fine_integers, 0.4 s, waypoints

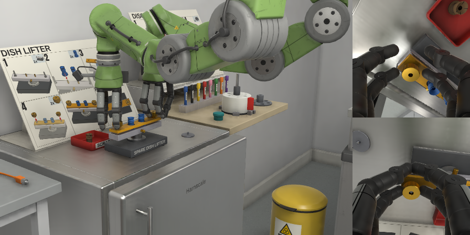R 490 -115 90, 0 0 -100, -4 100 0, 0, tips 18 -4 146, 18 7 146, -18 18 146, -18 -18 146. L 537 38 92, 0 0 -100, 56 -83 0, 33, tips 18 25 146, 18 -24 146, -18 -25 146, -18 24 146. Base. Camera -214 927 422, 51 -82 -27, -85 -53 1
49029,-11474,8950,656,-31374,51,0,1844,-441,14573,1842,652,14587,-1842,1774,14608,-1842,-1823,14640,53699,3846,9220,30041,9183,-13,3285,1831,2455,14641,1842,-2431,14638,-1842,-2481,14621,-1842,2402,14643,0,0,0

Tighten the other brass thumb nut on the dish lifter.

48998,-11430,9047,636,-31381,53,49,1844,458,14140,1842,-658,13934,-1842,491,14134,-1842,-404,14108,52387,4639,9171,23004,21352,-3,3251,1830,2462,14639,1842,-2373,14614,-1842,-2449,14613,-1842,2439,14624,15,-28,-1
